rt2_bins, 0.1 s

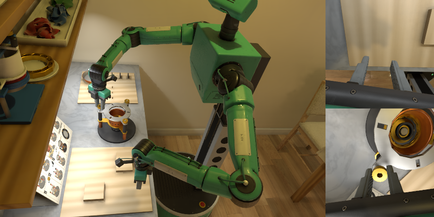R 625 -7 169, 0 0 -100, -74 67 0, 27. L 445 409 101, 0 0 -100, -17 -99 0, 42. Base. Camera 562 965 1015, -21 -73 -65, -98 15 14

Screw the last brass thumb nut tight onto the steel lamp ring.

0 128 128 126 128 128 128 255 128 128 128 128 128 128 158 128 128 128
